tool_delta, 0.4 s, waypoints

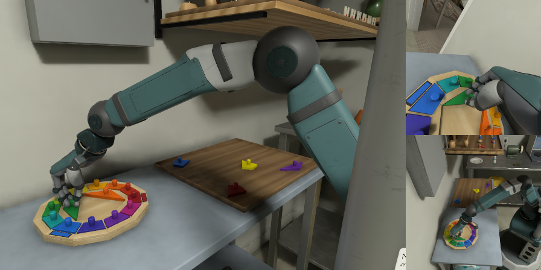R -305 327 557, 0 100 4, -95 -1 31, 5, tips 15 37 125, 24 56 125, 6 57 126. Base. Camera 367, 0 28 96, 100 -1 0

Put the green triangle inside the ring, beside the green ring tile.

R501502502499500500495t500505499i499499500m501497499 B500500500
